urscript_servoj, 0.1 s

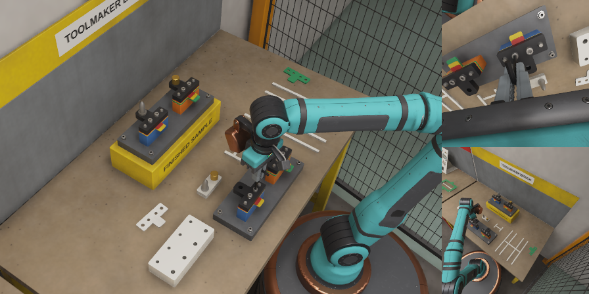R joints -30 -26 116 0 89 50, 350 167 162, 0 0 -100, 33 94 0, 6. Camera 147 1043 1292, 22 -62 -76, -91 -41 7
servoj([-0.5232, -0.4456, 2.0253, -0.0011, 1.5613, 0.8640])
rq_move(242)

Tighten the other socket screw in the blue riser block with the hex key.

servoj([-0.5225, -0.4457, 2.0173, 0.0007, 1.5668, 0.8644])
rq_move(255)
